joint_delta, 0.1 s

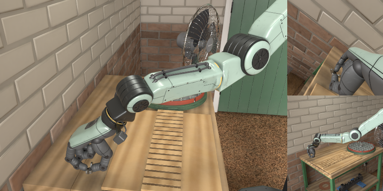R joints -17 46 43 -24 -60 43, 832 170 20, 0 0 -100, 94 -33 0, 1, tips 23 42 129, 24 71 130, 8 54 76, -13 52 68. Torso joints 696. Base. Camera 776 733 514, -14 -88 -44, -99 16 -1

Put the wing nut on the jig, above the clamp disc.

R500500497499503502499t501504498i501496498m500500500r500500500 T508 B500500500
